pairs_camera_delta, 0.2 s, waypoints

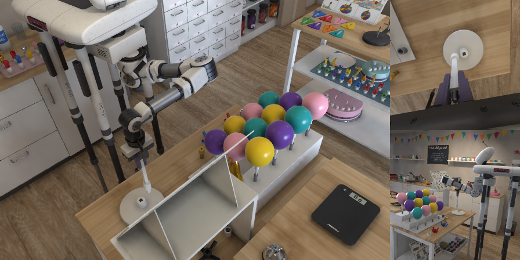R -203 128 1263, 5 71 70, -74 50 -45, 13. Base. Camera 2004, -5 -71 -70

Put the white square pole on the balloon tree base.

position x=-31 y=+17 z=-5 rotation rx=-0.2 ry=-0.5 rz=-0.2 grip=-13 | base forward=+0 left=+0 turn_left=+0.0
